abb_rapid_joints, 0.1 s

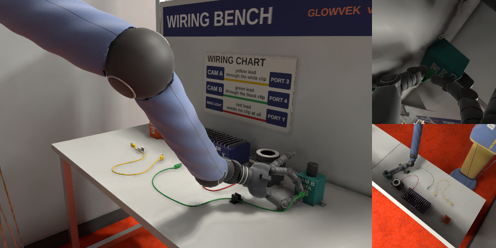R joints 51 60 -101 77 30 -51 62, 874 -732 46, 77 -55 -32, 55 34 76, 67, tips 0 -24 178, 15 127 155, -15 4 171. Torso joints 929. Base. Camera 36 -1150 518, 63 73 -28, 76 -65 1
MoveAbsJ [51.1,59.8,-100.6,77.3,29.6,-50.8,61.6], vmax, fine, tool0;
g_MoveTo 67.3;
Set_thumb [0.0,-24.3,178.0];
Set_index [15.2,126.6,155.0];
Set_middle [-15.2,4.4,171.1];
Set_torso [929.0];
Set_base [0.0,0.0,0.0];

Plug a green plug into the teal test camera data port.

MoveAbsJ [51.1,59.6,-100.4,77.1,28.8,-50.4,62.0], vmax, fine, tool0;
g_MoveTo 51.2;
Set_thumb [0.0,-8.3,172.0];
Set_index [15.2,127.2,155.2];
Set_middle [-15.2,-8.9,164.3];
Set_base [0.1,-0.2,0.0];
